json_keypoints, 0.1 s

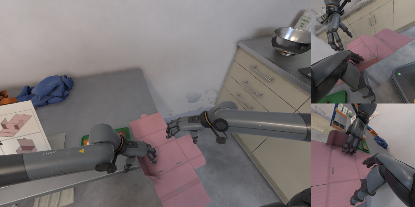R 430 -197 854, 3 11 -99, 43 89 11, 96, tips 17 -13 122, 29 106 123, 6 107 125, -18 107 121. L 365 -4 824, -17 3 -98, -21 98 7, 96, tips 17 13 122, 29 -106 123, 6 -108 124, -18 -107 121. Base. Camera 126 -15 1423, 67 -14 -73, -21 -98 0
{"right": {"points": [426.6, -209.7, 973.1, 405.2, -248.7, 847.5, 455.4, -144.9, 860.3], "thumb": [17.3, -12.8, 121.9], "index": [29.1, 106.0, 123.5], "middle": [5.6, 106.8, 124.6], "ring": [-18.0, 106.8, 121.1]}, "left": {"points": [385.8, -7.1, 941.8, 353.3, 53.1, 827.4, 377.4, -60.1, 819.8], "thumb": [16.7, 13.0, 121.8], "index": [29.1, -106.0, 123.5], "middle": [5.6, -108.2, 124.3], "ring": [-18.0, -107.0, 120.9]}, "base": [0.0, 0.0, 0.000]}

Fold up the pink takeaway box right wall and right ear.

{"right": {"points": [417.6, -267.6, 976.3, 402.6, -304.6, 849.1, 440.2, -196.3, 866.0], "thumb": [17.2, -12.8, 122.2], "index": [29.1, 105.9, 123.5], "middle": [5.6, 106.7, 124.4]}, "left": {"points": [400.3, -10.0, 933.1, 366.7, 55.6, 822.2, 388.9, -57.2, 809.0], "thumb": [16.5, 12.5, 122.2], "middle": [5.6, -114.8, 123.8], "ring": [-18.2, -107.6, 120.8]}}
